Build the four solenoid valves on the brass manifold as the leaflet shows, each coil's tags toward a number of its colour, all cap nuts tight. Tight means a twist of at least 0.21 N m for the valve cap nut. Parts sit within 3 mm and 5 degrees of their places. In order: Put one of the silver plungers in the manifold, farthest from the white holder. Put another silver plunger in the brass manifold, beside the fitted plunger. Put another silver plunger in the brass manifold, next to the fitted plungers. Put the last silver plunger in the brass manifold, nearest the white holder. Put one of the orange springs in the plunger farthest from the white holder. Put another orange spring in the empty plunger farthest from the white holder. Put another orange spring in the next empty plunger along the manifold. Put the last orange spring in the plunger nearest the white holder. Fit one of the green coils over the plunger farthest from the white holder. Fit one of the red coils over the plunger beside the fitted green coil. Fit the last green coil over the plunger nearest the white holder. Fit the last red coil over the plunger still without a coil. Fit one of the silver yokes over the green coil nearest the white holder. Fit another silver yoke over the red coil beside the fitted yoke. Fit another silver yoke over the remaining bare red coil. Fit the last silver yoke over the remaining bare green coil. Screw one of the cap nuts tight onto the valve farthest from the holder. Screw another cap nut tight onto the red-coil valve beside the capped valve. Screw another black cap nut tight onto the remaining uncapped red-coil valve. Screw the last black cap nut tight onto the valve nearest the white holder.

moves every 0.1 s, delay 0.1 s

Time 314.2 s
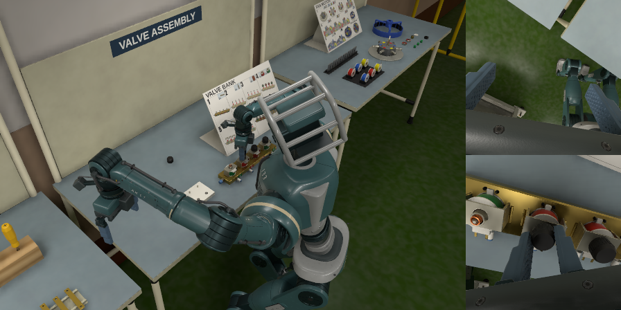C541 R509790580500600500544500590027e570741623 L426715427499600500538501593110e491681397

R500501500501560500500
R500501500501559500500
R500501500501560500500
R500501500501560500500e499497500
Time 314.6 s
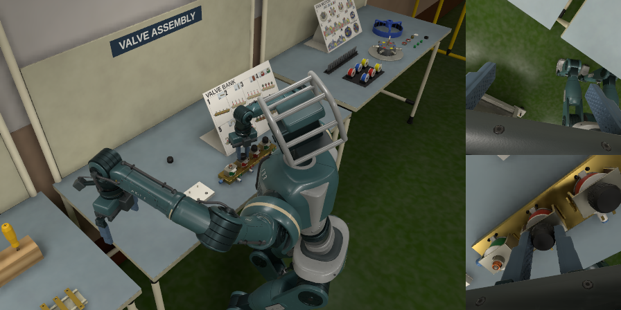C541 R509790580500600500595500532027e570741623 L426715427499600500538501593110e491681397

R500501500501560500500
R500501500500552500511
R500501500500510500500
R500500500500465500500
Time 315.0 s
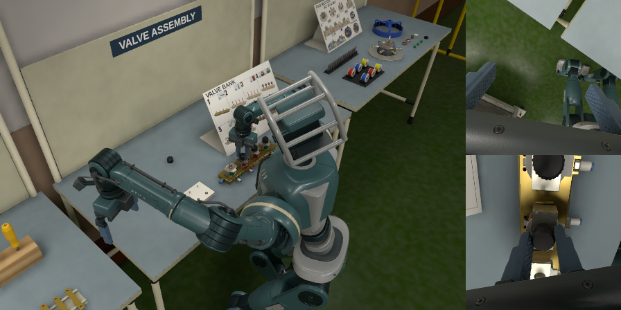C541 R509790580500600500585500448035e570741623 L426715427499600500538501593110e491681397

R500499500500444500500
R500500500499440500500
R500500500499440500500
R500500500500441500500e499498500
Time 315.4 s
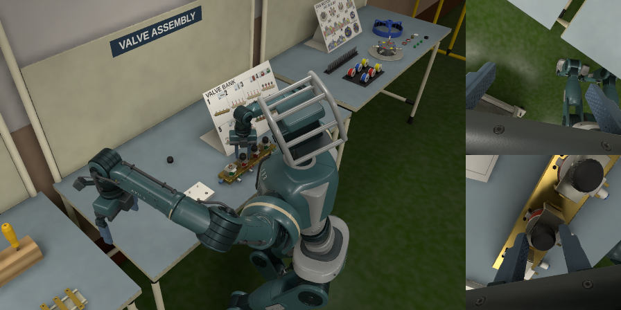C541 R509790580500600500599500515038e570741623 L426715427499600500538501593110e491681397

R500500500500440500500
R500500500499440500500
R500500500499440500500
R500500500500440500500
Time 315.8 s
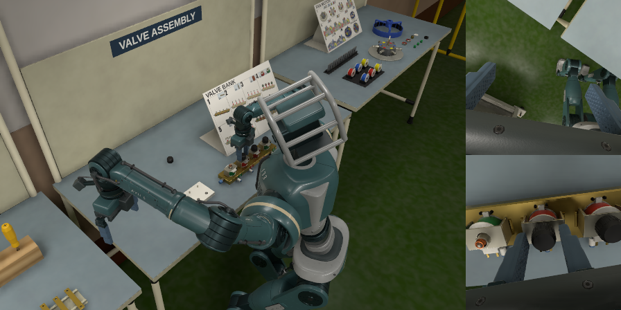C541 R509790580500600500540500592038e570741623 L426715427499600500538501593110e491681397

R500500500500440500500e500496501
R500500500499440500500
R500500501499440500500
R500500501500441500500
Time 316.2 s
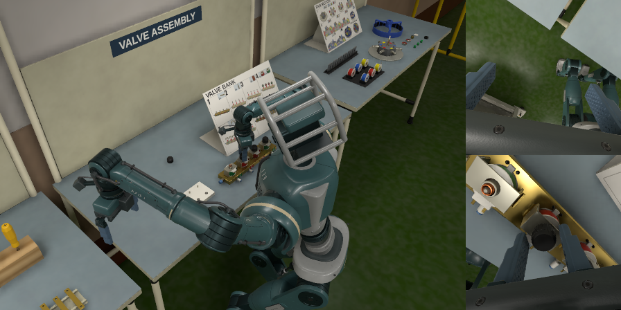C541 R509790580500600500463500593038e570740623 L426715427499600500538501593110e491681397

R500500500500441500500
R500500499500440500500
R500500500499440500500
R500500500499440500500
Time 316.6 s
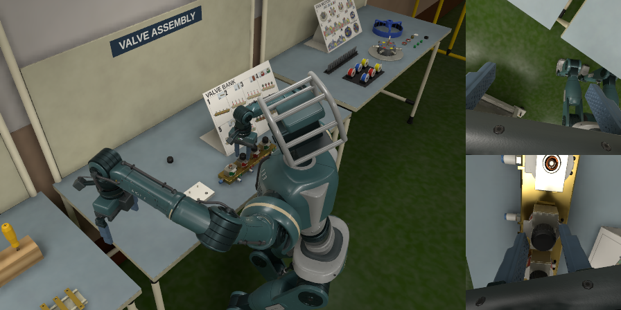C541 R509790580500600500405500530038e570741623 L426715427499600500538501593110e491681397

R500500500499440500500e500497500
R499500500500440501500
R500500500500440501500
R501500500499440500500
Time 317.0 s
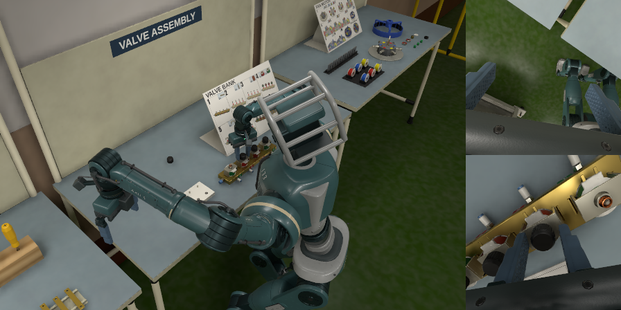C541 R509790580500600500424500435038e570741623 L426715427499600500538501593110e491681397

R500500500499440500500
R500500500500440500500
R500500500500440500500
R500500500499444500500e500496500
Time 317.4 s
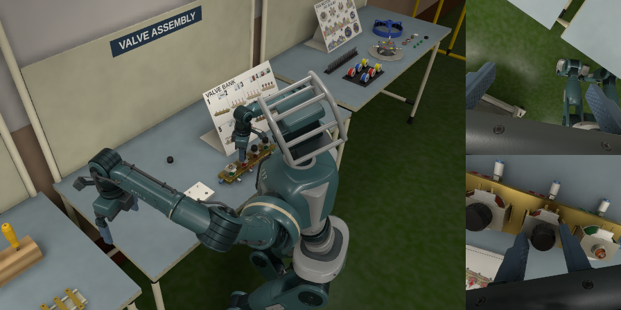C541 R509790580500600501504501400038e570742623 L426715427499600500538501593110e491681397

R500500500499465500500
R500500500500488500500
hold
R500500500500500500500
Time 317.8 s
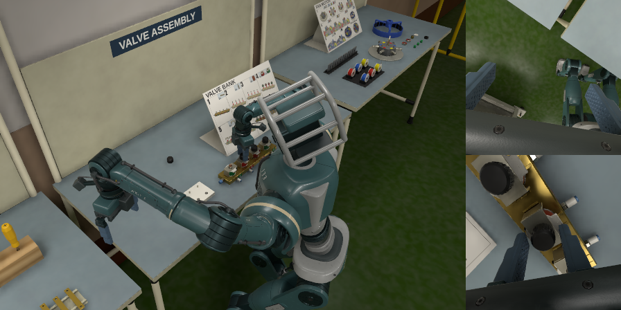C541 R509790580500600500545500411038e570740623 L426715427499600500538501593110e491681397

hold
R500500500500504500484
R500500500500525500500
R500500500501548500500
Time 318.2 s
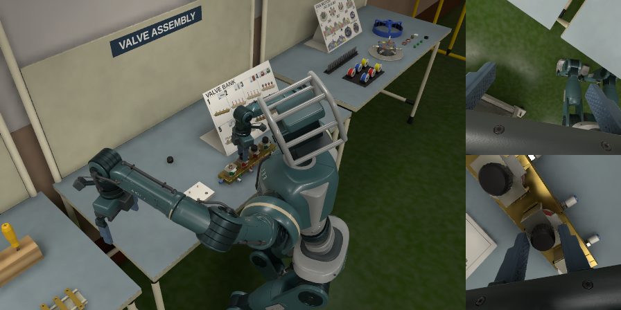C541 R509790580500600500531500405028e570741623 L426715427499600500538501593110e491681397

R500500500501558500500
R500500500501559500500
R500500500500560500494
R500500500501560500500
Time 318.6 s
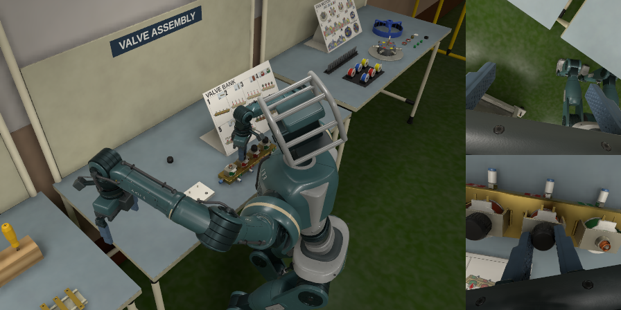C541 R509790580500600500446500416027e570741623 L426715427499600500538501593110e491681397

R500500500501560500500
R500500500501560500500e499496500
R500500500501560500500
R500500500500560500500
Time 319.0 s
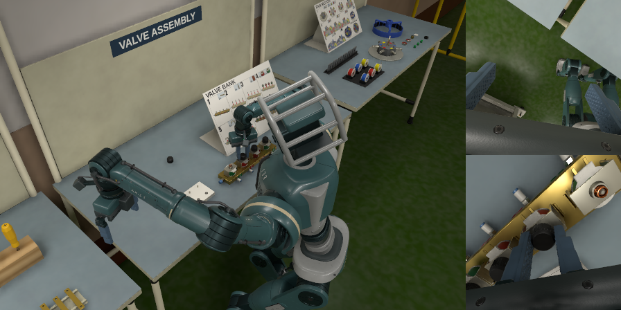C541 R509790580500600500401500490027e570740623 L426715427499600500538501593110e491681397

R500500500500560499500
R500500500500560499500
R500500500501560500500
R500500500501560500500
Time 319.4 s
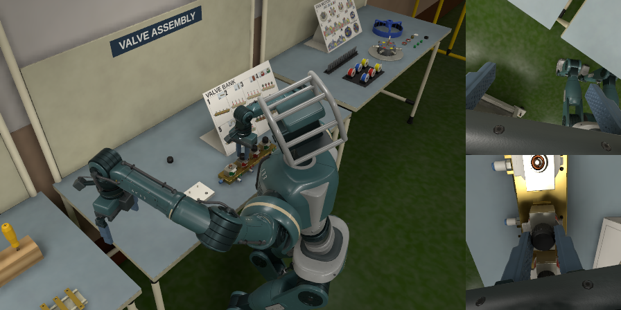C541 R509790580500600500423500563027e570741623 L426715427499600500538501593110e491681397

R499500500500560500500
R499500500500560500500e499497500
R499500500500560500500
R499500500501560500500
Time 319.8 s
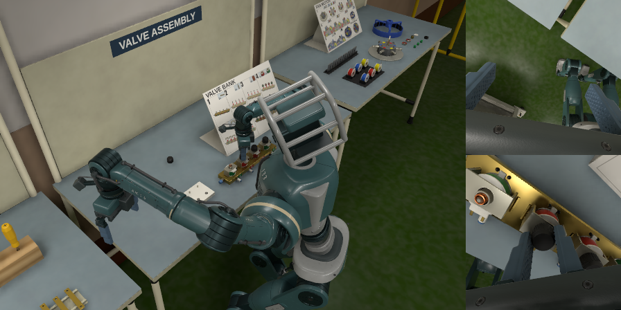C541 R509790580500600500512500599027e570741623 L426715427499600500538501593110e491681397

R499500500501560500500
R499500500501560500500
R499500500501560500500
R500500500501560500500
